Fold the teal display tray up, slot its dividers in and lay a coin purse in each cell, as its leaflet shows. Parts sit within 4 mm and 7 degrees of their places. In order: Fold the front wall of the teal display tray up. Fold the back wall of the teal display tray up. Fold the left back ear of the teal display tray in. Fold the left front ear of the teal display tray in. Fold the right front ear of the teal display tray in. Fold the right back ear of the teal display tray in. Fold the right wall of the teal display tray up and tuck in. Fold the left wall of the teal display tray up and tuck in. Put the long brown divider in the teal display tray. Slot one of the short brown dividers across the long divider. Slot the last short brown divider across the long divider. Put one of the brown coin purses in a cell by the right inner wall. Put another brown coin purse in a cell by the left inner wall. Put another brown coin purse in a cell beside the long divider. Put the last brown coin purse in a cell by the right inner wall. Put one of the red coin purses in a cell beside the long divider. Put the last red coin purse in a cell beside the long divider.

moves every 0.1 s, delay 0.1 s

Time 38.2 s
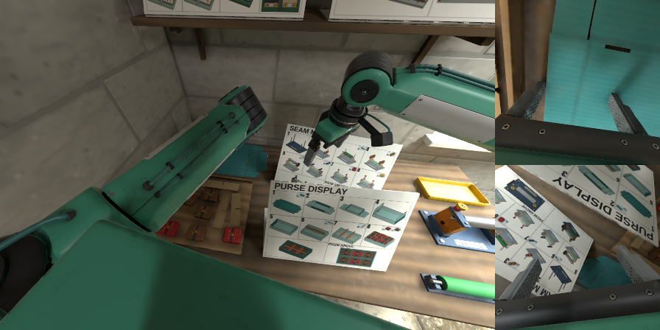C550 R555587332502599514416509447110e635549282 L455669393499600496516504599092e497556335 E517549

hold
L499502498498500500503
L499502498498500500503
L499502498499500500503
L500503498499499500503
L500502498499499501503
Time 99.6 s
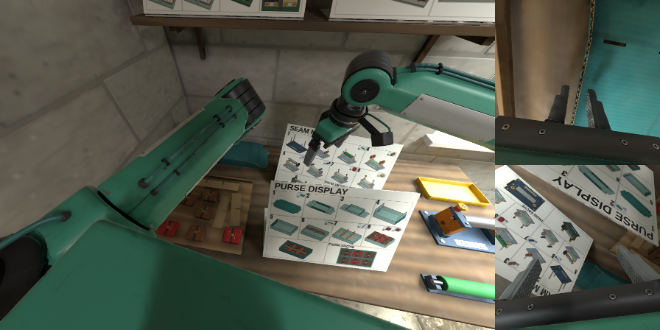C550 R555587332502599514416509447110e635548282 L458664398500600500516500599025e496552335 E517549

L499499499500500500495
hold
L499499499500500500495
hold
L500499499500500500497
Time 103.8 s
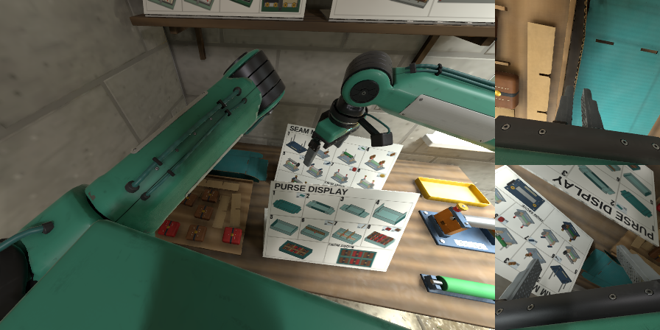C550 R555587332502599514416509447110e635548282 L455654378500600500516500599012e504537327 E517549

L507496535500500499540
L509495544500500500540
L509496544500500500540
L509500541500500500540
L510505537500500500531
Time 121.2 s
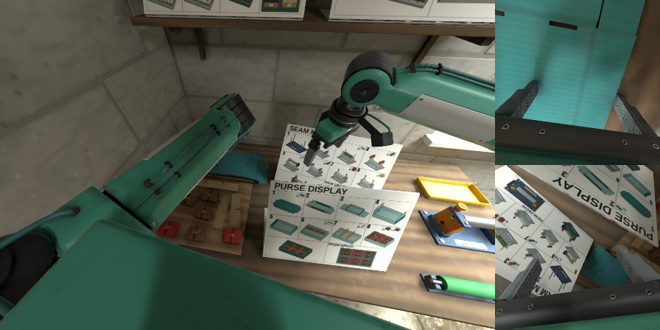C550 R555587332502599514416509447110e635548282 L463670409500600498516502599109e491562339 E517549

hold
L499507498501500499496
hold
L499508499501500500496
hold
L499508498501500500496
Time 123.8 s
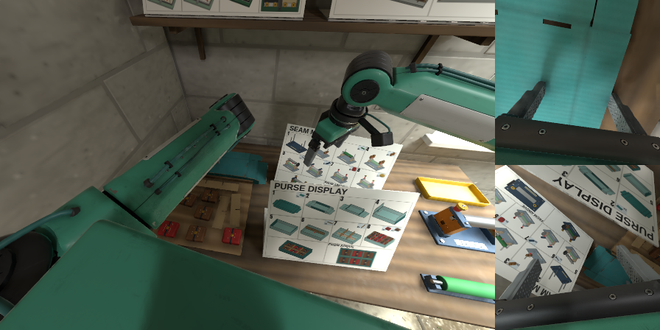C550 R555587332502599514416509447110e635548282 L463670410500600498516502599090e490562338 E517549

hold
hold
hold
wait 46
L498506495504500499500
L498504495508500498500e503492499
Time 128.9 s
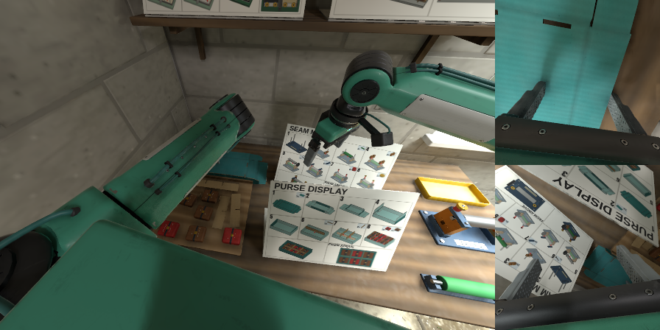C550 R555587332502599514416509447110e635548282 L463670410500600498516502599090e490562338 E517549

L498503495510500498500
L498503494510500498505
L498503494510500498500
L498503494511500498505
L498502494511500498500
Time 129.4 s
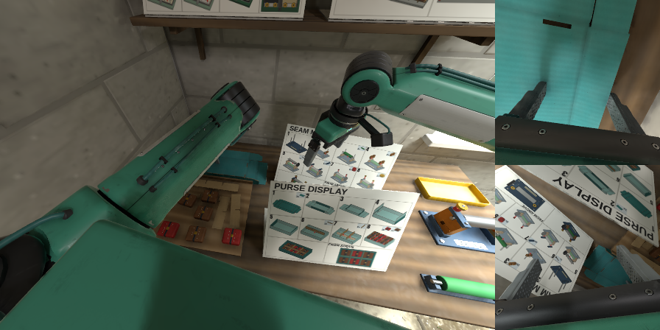C550 R555587332502599514416509447110e635548282 L463668410503599514516485598087e493554337 E517549

L498502494511500498505e502493498
L498503494510500498500
L498503494510500498505e503497498
L498503494510500498500
L498503494509499499505
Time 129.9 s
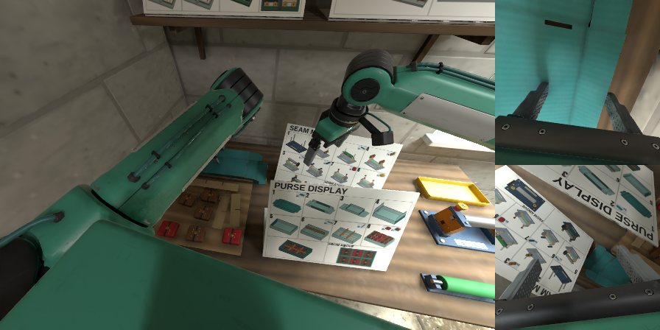C550 R555587332502599514416509447110e635548282 L463666409506594533516467593081e494548335 E517549

L498505495505499499505e498500501
L498506496501499500505
hold
L499507496500500500505
hold
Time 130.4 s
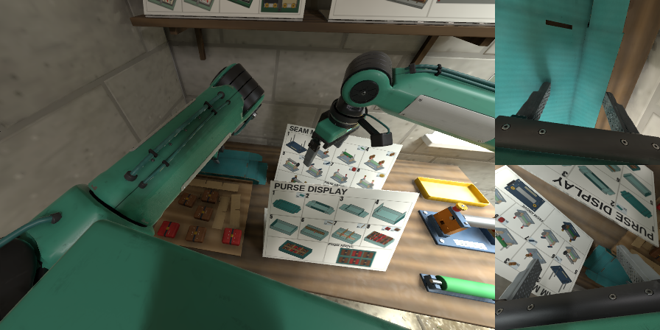C550 R555587332502599514416509447110e635548282 L463665408506592539515461591072e495545335 E517549

L498506496500500500505
hold
L498505497499499500505
hold
L498505498500500500505
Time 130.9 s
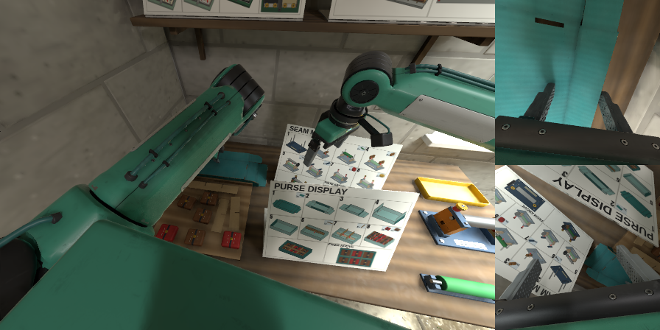C550 R555587332502599514416509447110e635548282 L463665408506592538515461591064e495546335 E517549

hold
L498503497500500500505
hold
L499503498500500499505
hold
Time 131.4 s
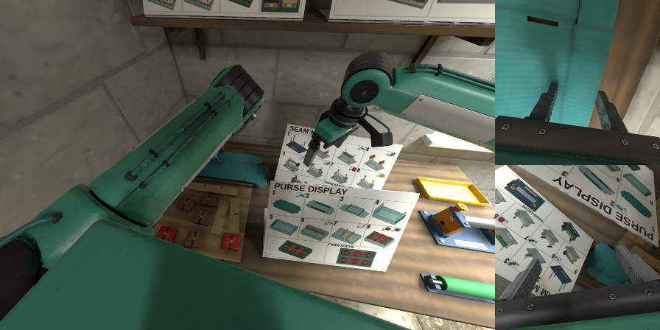C550 R555587332502599514416509447110e635548282 L463666408506592538515461591051e495546335 E517549

L499502498501500500505
hold
L499501498500500500500
hold
hold
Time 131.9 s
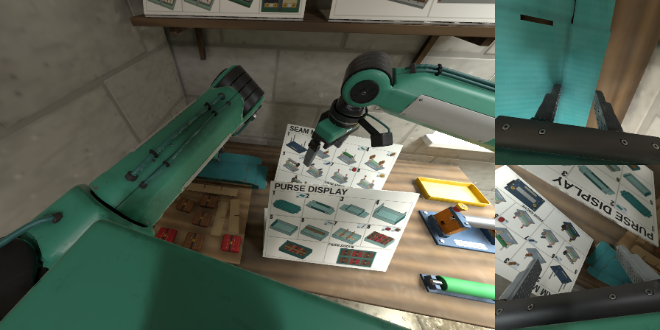C550 R555587332502599514416509447110e635548282 L463666407506592539515461591047e495546335 E517549

L499497499
L499493500
L499493500500500500509
hold
L500499500500500500497
L500499500
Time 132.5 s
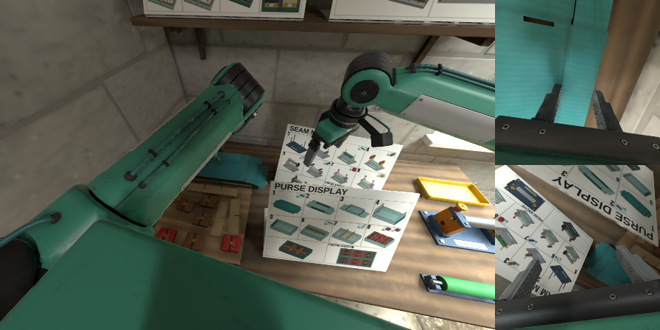C550 R555587332502599514416509447110e635548282 L463665408506592538515461591045e495545334 E517549

L499499499500500500497
hold
hold
L500499498494500501540
L500498497488500502540
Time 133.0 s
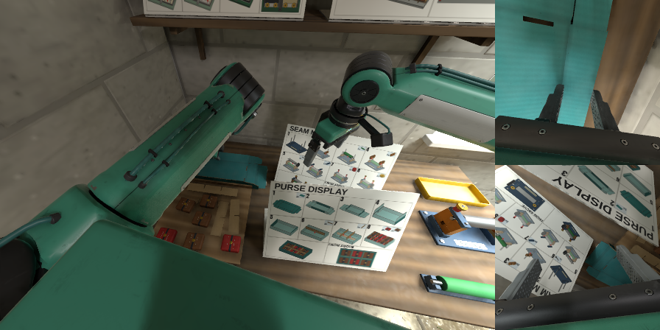C550 R555587332502599514416509447110e635548282 L463664408506592538515461591039e495545334 E517549

L499497497485500502540
L499498495485500502540
L498501493487500503526
L498505490488500502500
L497508489489500502500
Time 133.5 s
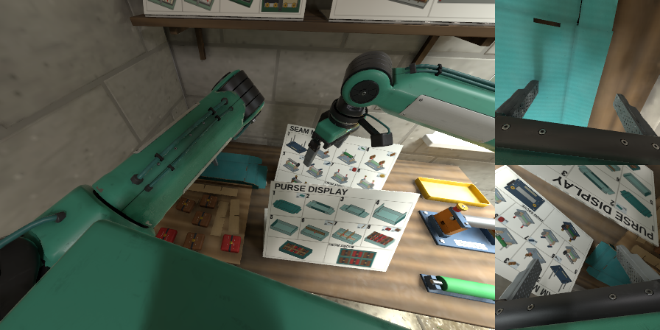C550 R555587332502599514416509447110e635548282 L463664406503599515516485597109e496549335 E517549

L497509490490500502500
L499510493493500501500
L499509497
L500509499
L500509500
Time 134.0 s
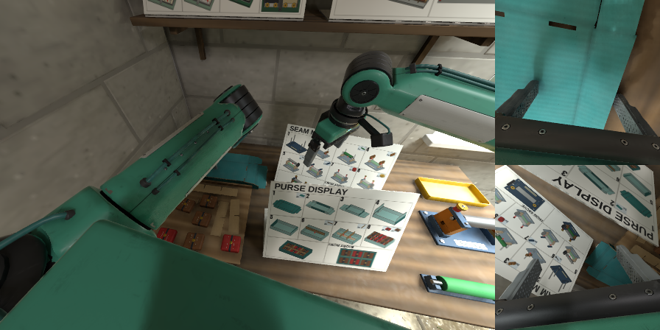C550 R555587332502599514416509447110e635548281 L462669402500600501516499599109e495556336 E517549

L501508502
L501508506
L502507509
L502507511
L501507511
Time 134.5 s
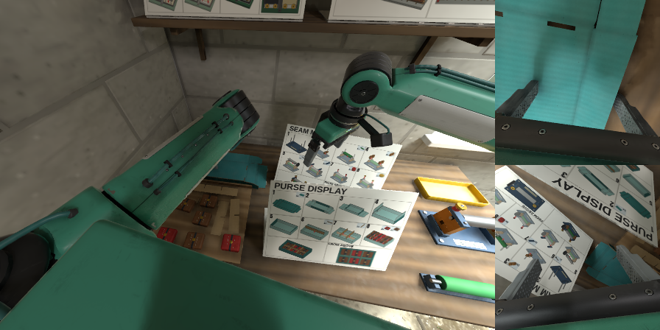C549 R555587333502599514416509447110e635548283 L462670405500600498516502599110e493559338 E517549

L501507511
L501507509
hold
hold
hold
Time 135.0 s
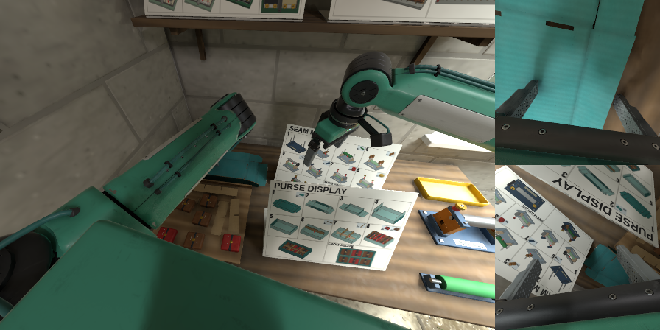C549 R556587333502599514416509447110e635548283 L463670408500600498516502599109e491561339 E517549

L500507502504500499497
hold
hold
hold
hold
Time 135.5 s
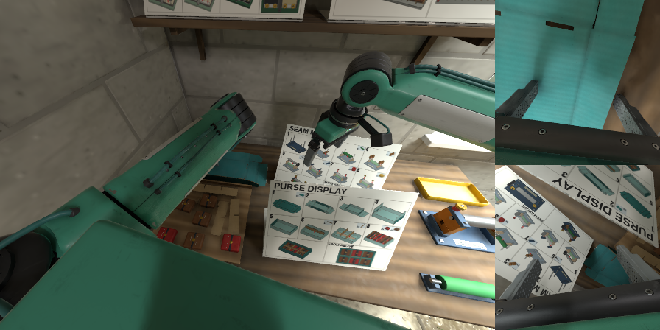C549 R555587333502599514416509447110e635548283 L463670408500600498516502599108e491561339 E517549

L500507502504500499497
hold
L500507502504500499497
hold
L500507503504500499497
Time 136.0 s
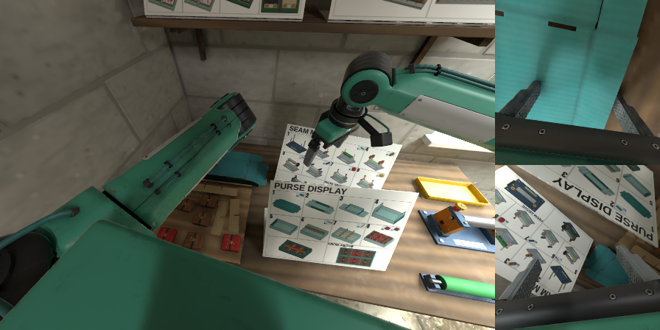C549 R555587333502599514416509447110e635548283 L463670408500600498516502599103e491561339 E517549

hold
L500507502504500499497
hold
L500507502504500499497
hold
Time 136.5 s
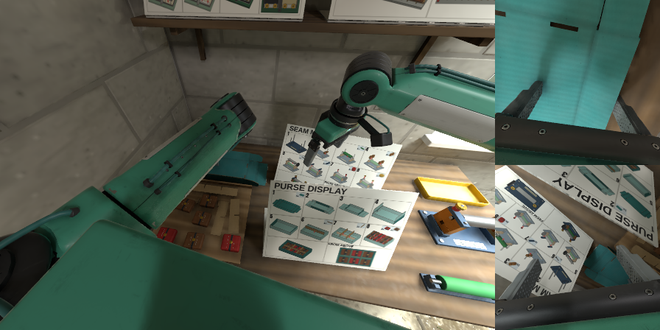C549 R555587333502599514416509447110e635548283 L463670408500600498516502599097e491561339 E517549

L500507501503500499497
hold
hold
L500507501
L500507501503500499497
hold
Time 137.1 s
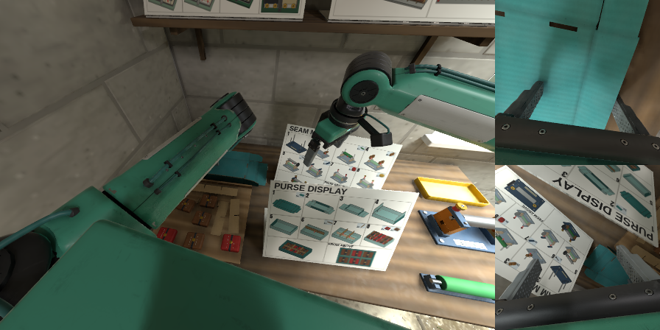C549 R555587333502599514416509447110e635548282 L463670408500600498516502599095e491561339 E517549

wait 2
L500507501503500499497
hold
L500507501503500499497
hold
L500507500503500499497
hold
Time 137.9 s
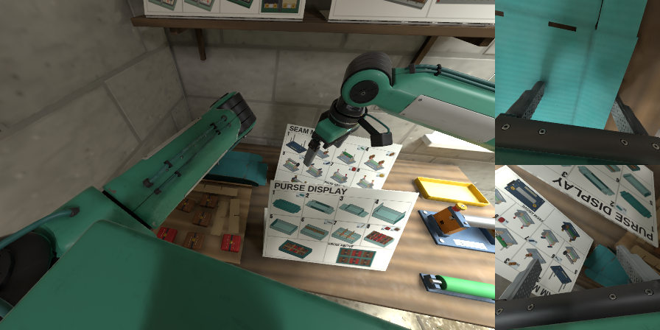C549 R555587333502599514416509447110e635548282 L463670408500600499516501599093e491561339 E517549

L500507500502500499497
hold
L500507499503500500497
L500507499
L500508499502500499497
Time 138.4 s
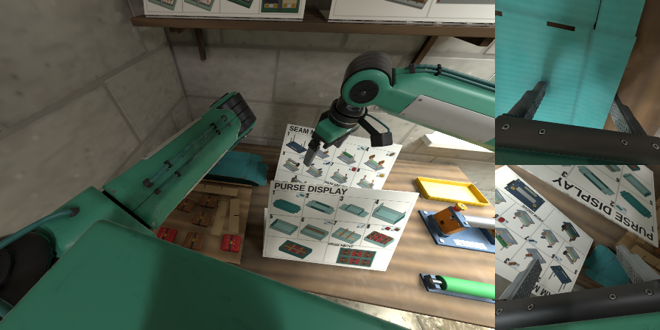C549 R555587332502599514416509447110e635548282 L463670409500600499516501599089e492561338 E517549

hold
hold
hold
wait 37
L500506499507500498500
Re499501501 L500504498511500498500e503488498
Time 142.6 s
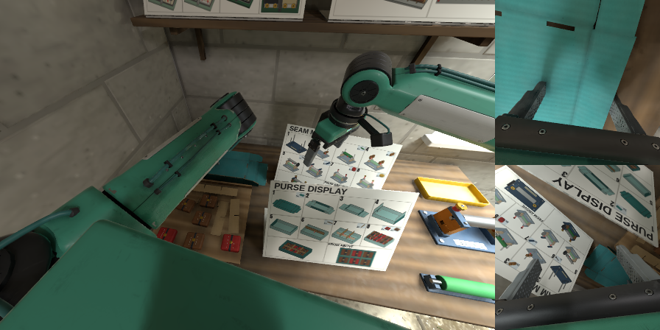C549 R555587332502599514416509447110e635548282 L463670409500600499516501599089e491561338 E517549

L500503498513500498500
L500503498513500497497
L500503498513500497500
L500503497513500498500
L500504497513500498497e501491498
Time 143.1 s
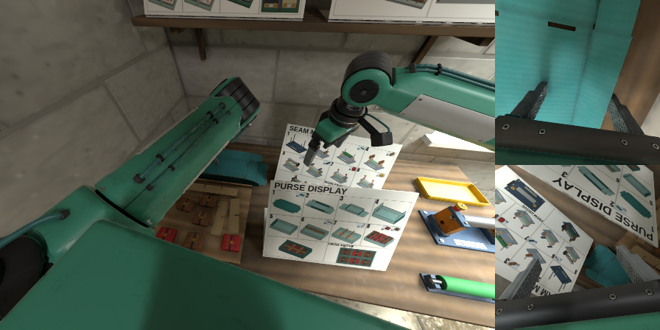C549 R555587333502599514416509447110e635548283 L463668408503598517516483597085e493551337 E517549

L500504497513500497500e504496497
L500504497513499497497
L500505496512499498500
L500505496511499498497
L500505496511500498500
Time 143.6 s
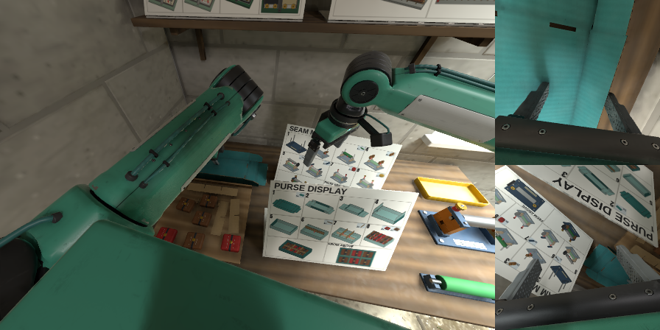C549 R555587333502599514416509447110e635548283 L462666407506593536516464592080e495546336 E517549

L500506496511500497497
L500506496510499498500
L500507497510499498497
L500507497509500498500
L500508498506500498497e506515497
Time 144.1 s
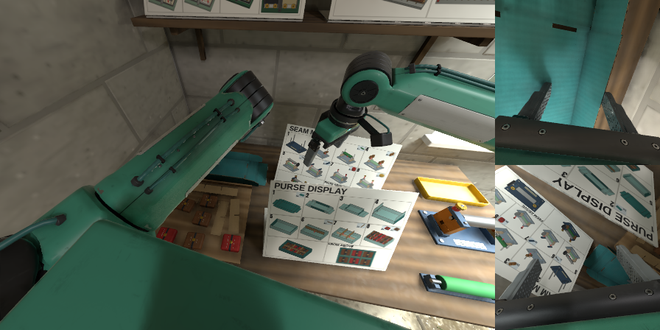C549 R556587333502599514416509447110e635548283 L462664406508586551514449585073e501548332 E517549

hold
L501509499502500499497
hold
hold
L501509500500500500497
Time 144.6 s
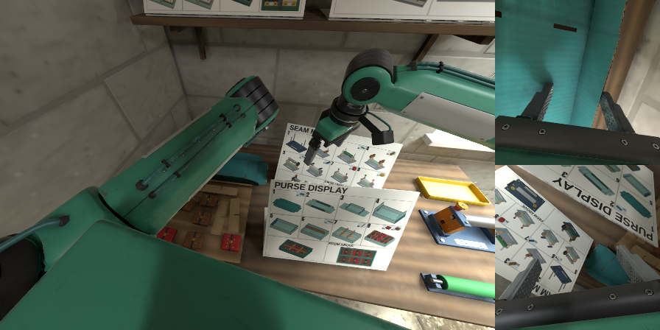C549 R556586333502599514416509447110e635548283 L462663405509583555514444582068e503549331 E517549

hold
hold
L501510500500500499500
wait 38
L500509499
hold
hold
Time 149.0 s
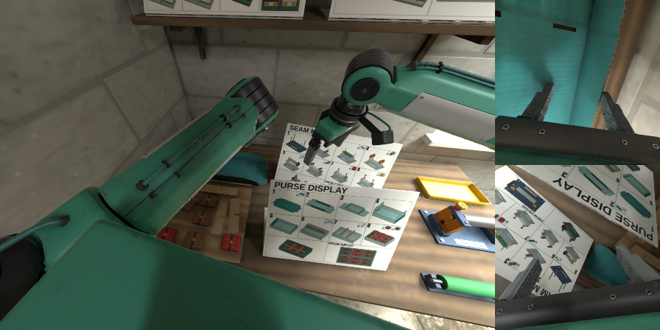C549 R556586333502599514416509447110e635548283 L462663405509583555514444582067e503549331 E517549

L501502500500500500505
L501496501
L501495501
hold
hold
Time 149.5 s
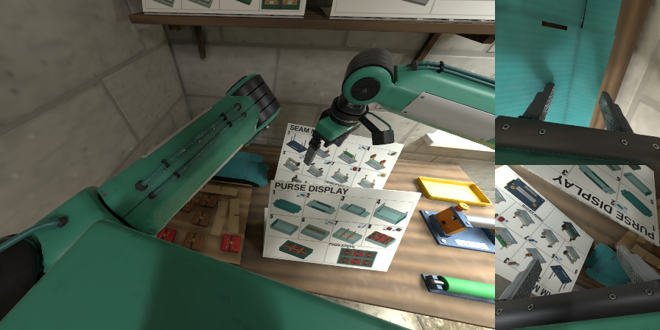C550 R555586332502599513416509447110e635547281 L463662405509583555514444582065e503548329 E517549

hold
hold
hold
L499500499
hold
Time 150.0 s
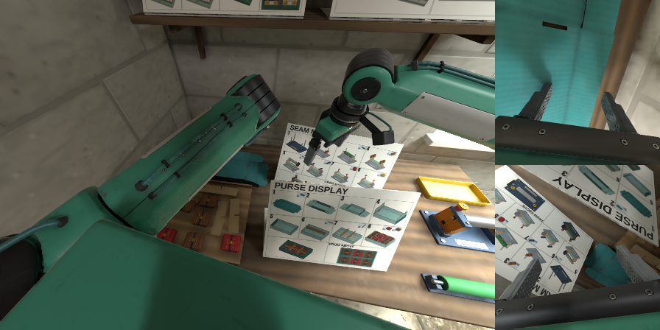C550 R555586332502599514416509447110e635547282 L463661405509583555514444582072e503548329 E517549

L499500500496500500513
L500501503490500501500
L500500506487500502500
L501499508486500502500
L501499508486500502500
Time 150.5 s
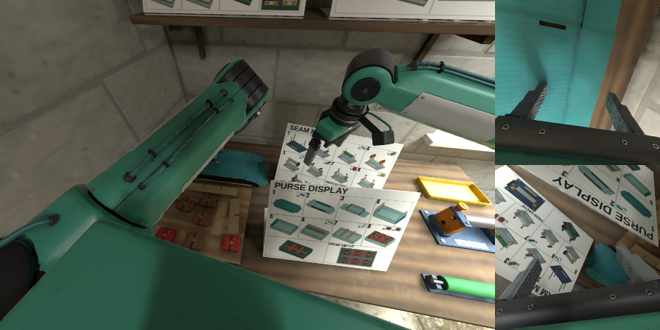C550 R555586332502599514416509447110e635547282 L463662407507590543515456589085e497543333 E517549

L500499508486500502500e497514505
L500500505485500503500
L501502502484500503500
L500503500485500503500
L499503500486500502500
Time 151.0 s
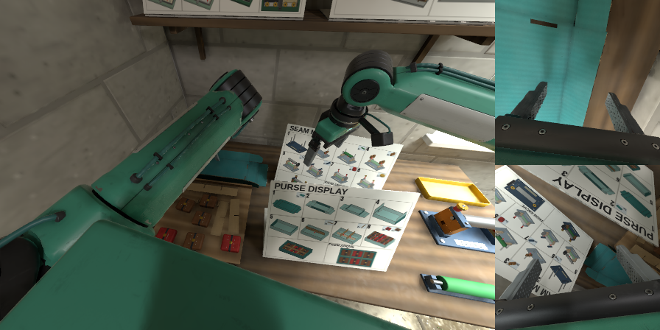C550 R555587332502599514416509447110e635548282 L463663410503598517516482597085e494548336 E517549

L499503500486500502500
L499502501485500502500
L500502501485500502500
L500502501486500502500
L499502500489500502500
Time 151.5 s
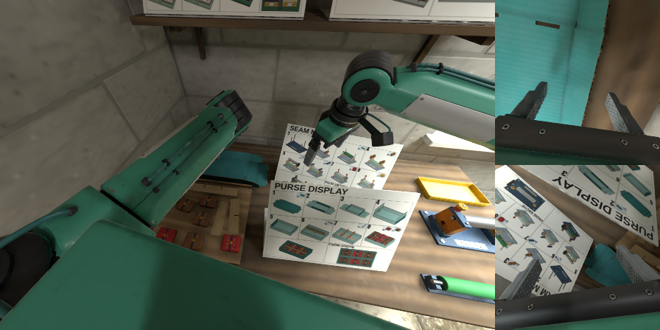C550 R555587332502599514416509447110e635548281 L463665411499600490516510598085e489560339 E517549

L499500499
hold
hold
L500499498500500500500
hold
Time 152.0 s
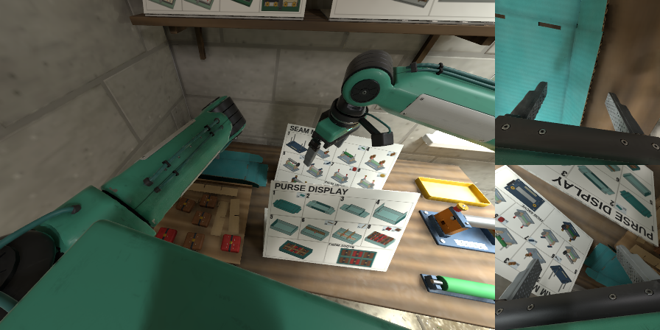C550 R555587332502599514416509447110e635548282 L463665411497599483516517597085e485565341 E517549

hold
L498498492495500501490
L497497486491500501500
L498497489
L499498496498500500500
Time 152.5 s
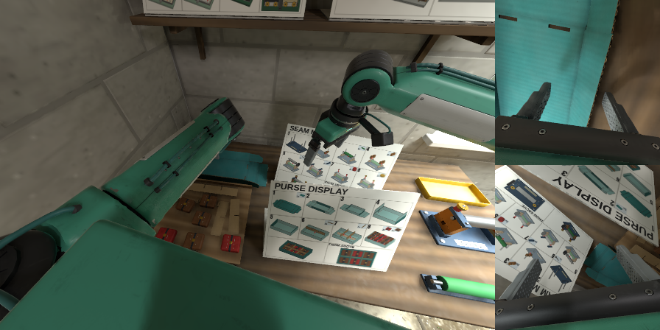C550 R555587332502599514416509447110e635548281 L463665408496597475516525596075e484566341 E517549

hold
hold
L500499498
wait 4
L500499499500500500493
hold
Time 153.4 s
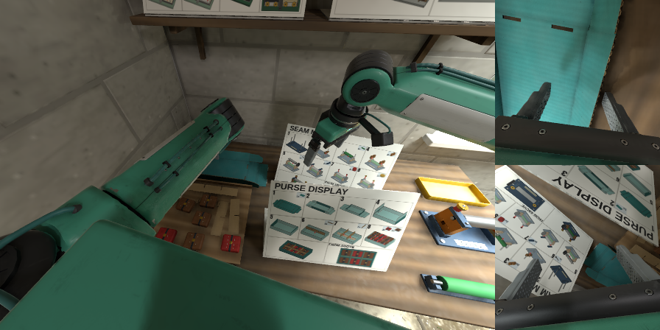C550 R555587332502599514416509447110e635548281 L463664408496597475516526595075e484566341 E517549

L499499499500500500493
hold
L499499498500500500493
hold
L500498499500500500493
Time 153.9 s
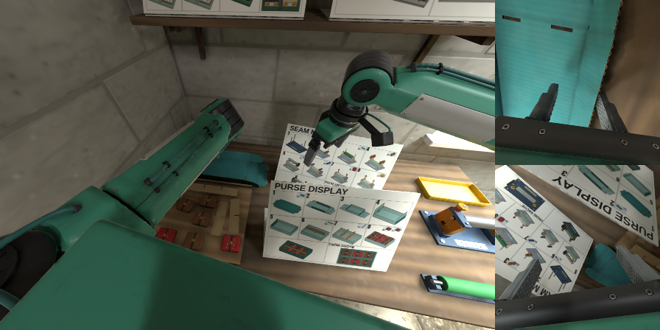C550 R555587332502599514416509447110e635548281 L463665408496597474516526595055e484566341 E517549

hold
L499499499500500500493
hold
L500499498500500500493
hold
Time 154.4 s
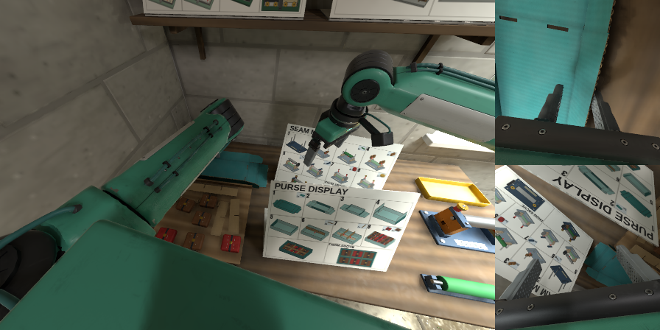C550 R555587332502599514416509447110e635548281 L463664408496597474516526595041e484566341 E517549

L500499499500500500493
hold
L499499498500500500493
hold
L500499498501500500493
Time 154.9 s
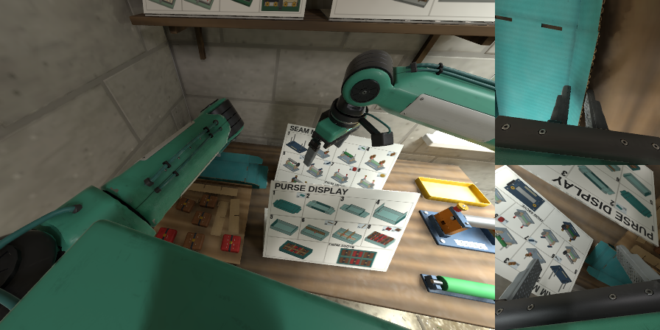C550 R555587332502599514416509447110e635548281 L463664408496597474516526595020e484566341 E517549

hold
L499499498500500500495
hold
L499500499500500500496
hold
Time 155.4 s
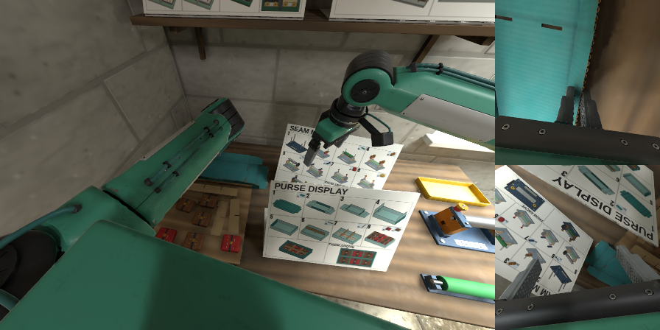C550 R555587332502599514416509447110e635548282 L463664408496597474516526595010e484566341 E517549

hold
hold
L500501499504500499500
L499499499508500498500
L499498498510500498500
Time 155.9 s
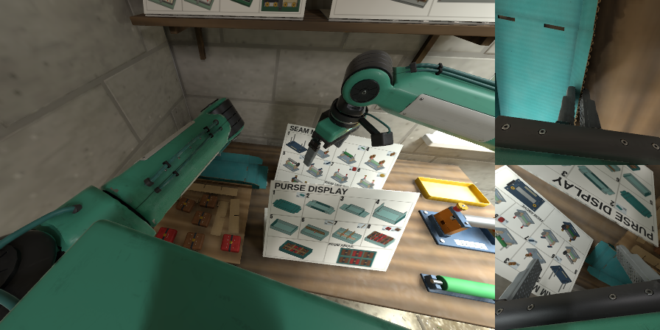C550 R555587332502599514416509447110e635548282 L463664408496597475515525595008e484566341 E517549

L500497498510500498500
L500498498510501498500
L499498499510501498500
L499498499510500498500
L500498499510500499500
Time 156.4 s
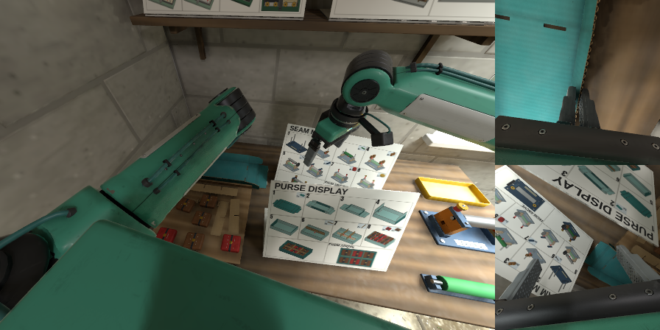C550 R555587332502599514416509447110e635548282 L463662407499600491516509598006e491557338 E517549

L500498499510500499500
L499498499510500498500
L499498499511500498500e502487498
L500498499511500498500
L500499499510500498500
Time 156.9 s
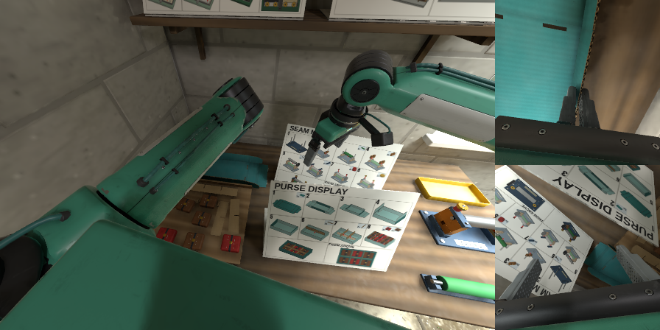C550 R555587332502599514416509447110e635548282 L463662407502600508516491598006e495551335 E517549

L500500499510500498500
L499499500510500498500
L499499499510500498500
L499500499509500498500
L499500499509500498500e499498500
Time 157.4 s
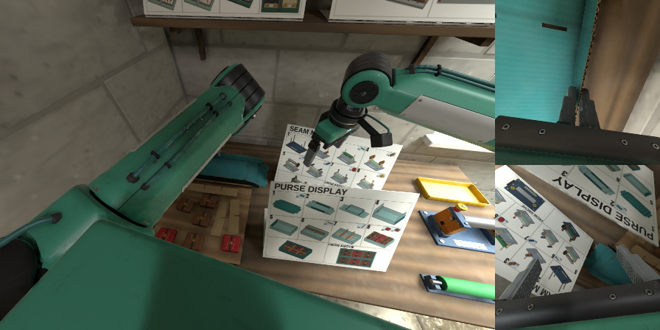C550 R555588332502599514416509447110e635548282 L463662407504597526516474595006e495545334 E517549

L500500499509500498500
L500500499509500498500e504503498
L500500499509500498500
L499501499509500499500
L499501500508500499500
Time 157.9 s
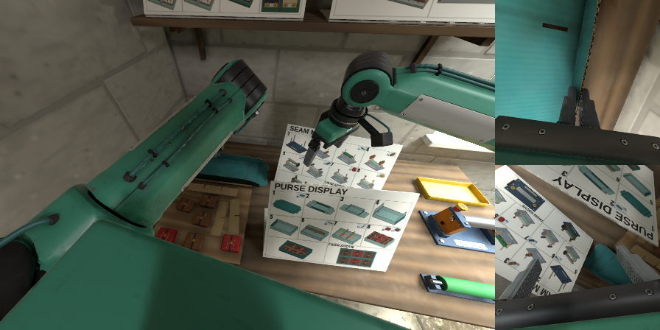C550 R555587332502599514416509447110e635548282 L463662407507591540515460590006e496543333 E517549

L499501500508500498500e505509498
L500502500508500498500
L500502499508500499500
L500503499508500499500
L500502500507500499490
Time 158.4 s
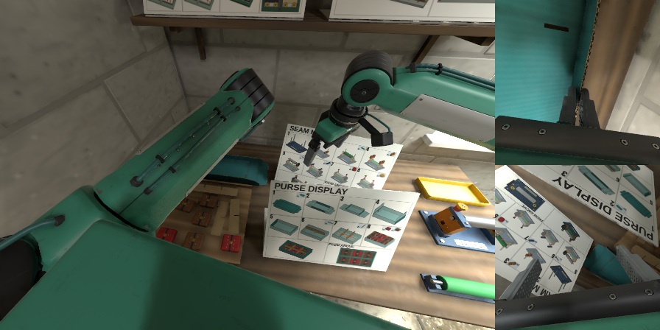C550 R555587332502599514416509447110e635548282 L463662407509585552513447584006e501547331 E517549

L499502500505501499500e502510500
hold
L499500500
hold
hold
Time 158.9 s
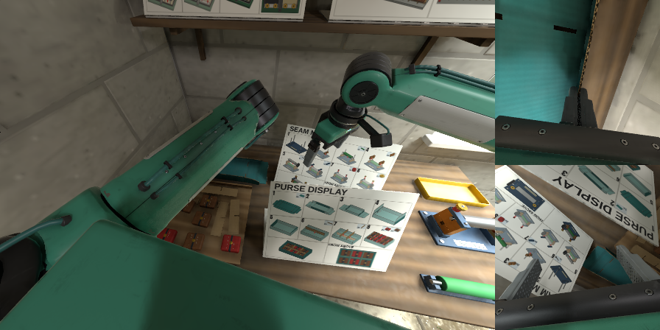C550 R555588332502599514416509447110e635548282 L462663407510581558513441580002e503551330 E517549

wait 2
L500501499501500499508
L500502498502500499500
L499503497503500499500
L499503496503499500500
L499504496
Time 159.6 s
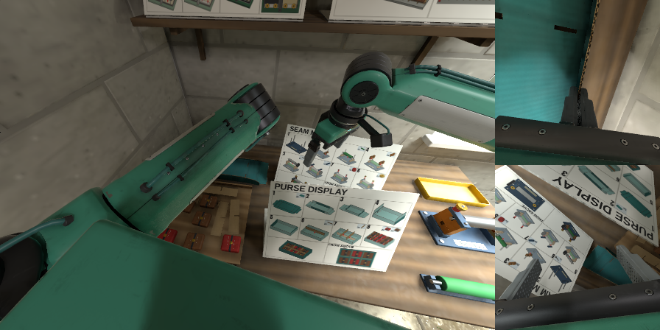C550 R555588332502599514416509447110e635548282 L463664407510579560513439578002e504553329 E517549

L499506496500500500500
L498507495
L498508495
L498509495
L498509495498500500508
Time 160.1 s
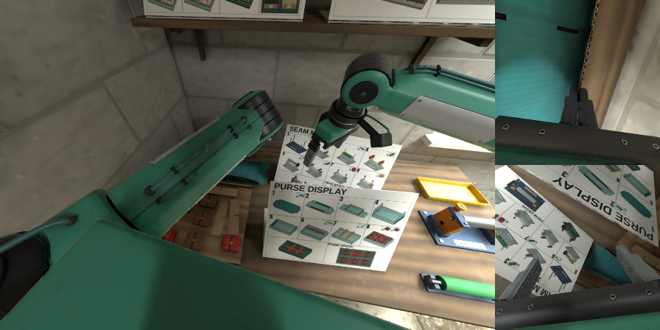C549 R555588332502599514416509447110e635548282 L462664406510577563513437576003e506555329 E517549

L498510495
L498510495
hold
L498509495496500500508
hold
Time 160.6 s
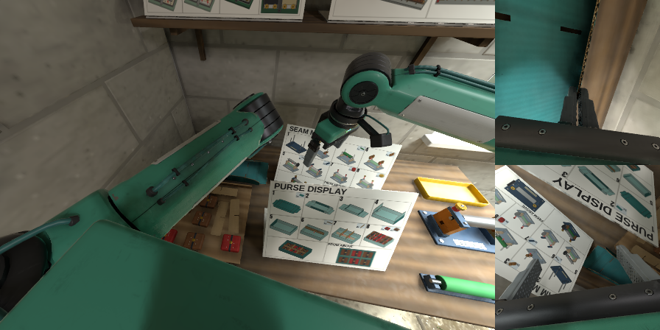C549 R555588333502599514416509447110e635548282 L462665406511577563513436576004e506557329 E517549

hold
hold
hold
hold
hold
